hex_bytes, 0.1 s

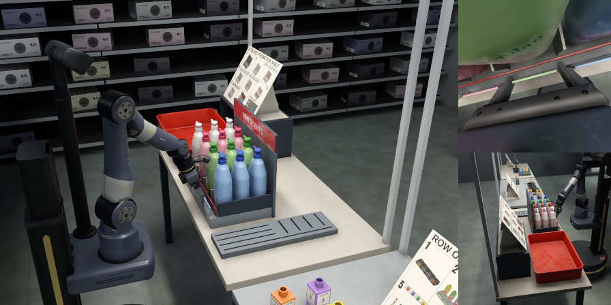R -126 950 1642, 34 93 12, 32 1 -95, 93. Base. Camera 1799, 0 43 90, 100 1 0

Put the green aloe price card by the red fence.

7FF7FF7B8800800800278800800800
